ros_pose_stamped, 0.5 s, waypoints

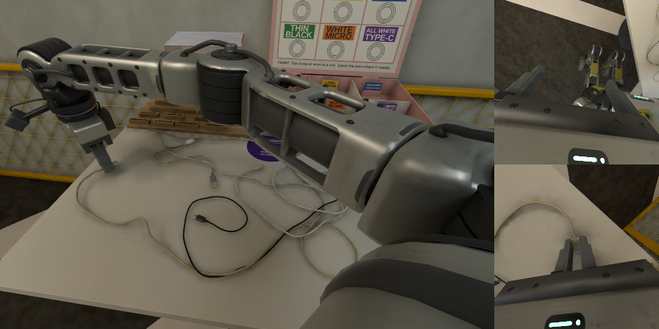R 585 -63 28, 1 0 -100, 100 5 1, 14. L 234 330 412, 0 0 -100, 0 -100 0, 110. Base. Head -40 42. Camera 104 -54 364, 57 -48 -67, -64 -77 0
right_pose: {position: {x: 0.5853, y: -0.0628, z: 0.0278}, orientation: {x: 0.690, y: 0.724, z: 0.003, w: 0.002}}
right_gripper: {position: 0.0143}
left_pose: {position: {x: 0.2338, y: 0.3298, z: 0.4120}, orientation: {x: 1.000, y: 0.001, z: 0.001, w: 0.001}}
left_gripper: {position: 0.1100}
base: {forward: 0.0000, left: 0.0000, turn_left: 0.000}
head: {pan: -0.696, tilt: 0.733}

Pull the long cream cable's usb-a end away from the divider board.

right_pose: {position: {x: 0.5308, y: 0.0458, z: 0.1805}, orientation: {x: 0.665, y: 0.737, z: 0.116, w: 0.034}}
right_gripper: {position: 0.0000}
left_pose: {position: {x: 0.2335, y: 0.3298, z: 0.4121}, orientation: {x: 1.000, y: 0.001, z: 0.001, w: 0.001}}
